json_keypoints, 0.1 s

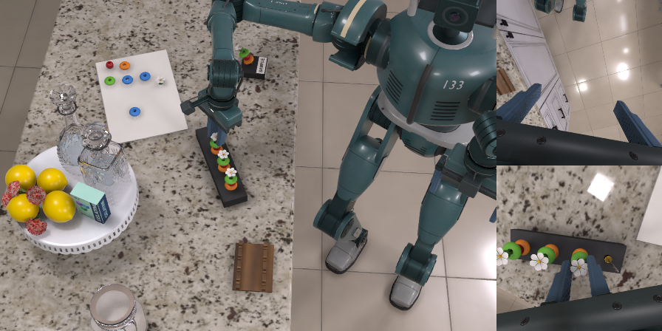R 415 -381 99, 14 -4 -99, -28 -96 0, 24. L 434 207 353, 0 0 -100, 0 100 0, 110. Base. Camera 1266 259 1526, -48 -31 -83, -55 84 0
{"right": {"points": [399.0, -376.0, 217.6, 421.4, -359.9, 98.8, 409.1, -401.6, 98.7]}, "left": {"points": [434.4, 206.6, 472.7, 434.3, 271.6, 352.7, 434.4, 141.6, 352.7]}, "base": [0.0, 0.0, 0.000]}

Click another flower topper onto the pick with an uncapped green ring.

{"right": {"points": [398.9, -376.3, 225.6, 419.9, -365.1, 106.8, 410.6, -396.5, 106.7]}, "left": {"points": [434.0, 206.7, 473.3, 434.0, 271.7, 353.3, 434.1, 141.7, 353.3]}}
